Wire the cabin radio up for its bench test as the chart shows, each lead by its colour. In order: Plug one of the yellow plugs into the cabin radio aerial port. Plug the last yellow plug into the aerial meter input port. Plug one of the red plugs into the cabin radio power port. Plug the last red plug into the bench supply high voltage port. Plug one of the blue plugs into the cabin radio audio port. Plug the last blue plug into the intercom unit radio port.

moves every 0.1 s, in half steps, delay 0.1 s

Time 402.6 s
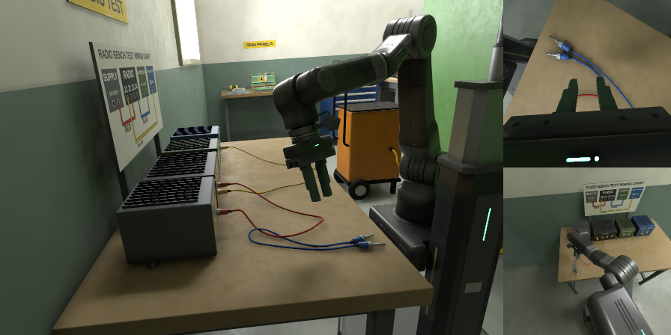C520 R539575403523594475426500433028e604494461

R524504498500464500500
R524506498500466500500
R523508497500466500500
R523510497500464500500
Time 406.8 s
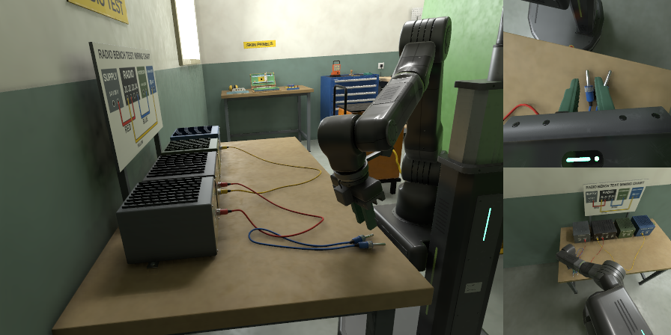C520 R564593403532594513538500408023e609496450

R506510503
R504510501
R504510501
R504512504
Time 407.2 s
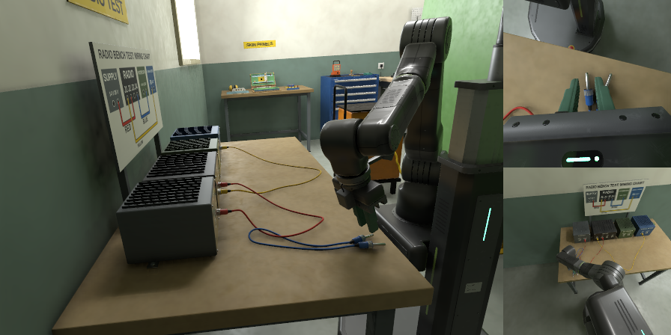C520 R565596404532594514539500408023e609496449

R503512503
R503510503
R503510503
R503510503
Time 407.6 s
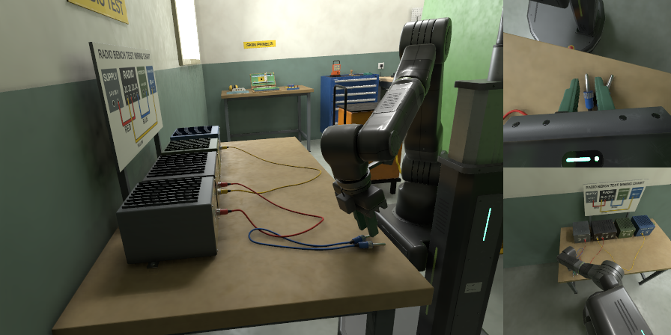C520 R565598404532594514539500408023e608497448

R501510501
R501510501
R501508501
R501506501
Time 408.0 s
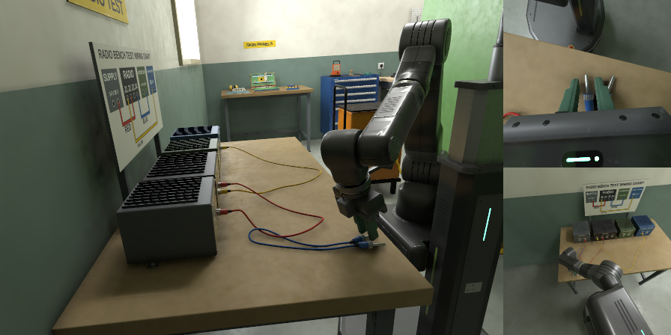C520 R565601404532594514539500408023e607497448

hold
hold
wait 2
R499498501
R494498500
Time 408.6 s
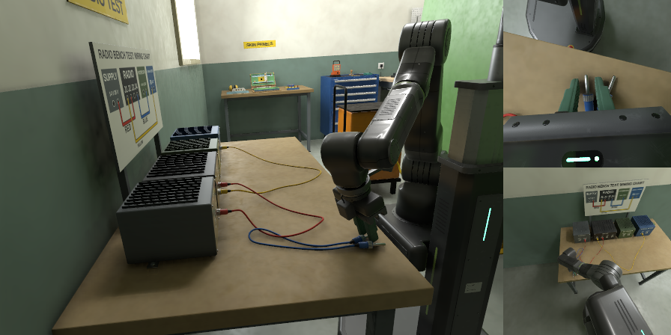C520 R565602404532594513539500408023e607498447

R493500499
R491500497
R491498497
R490498499
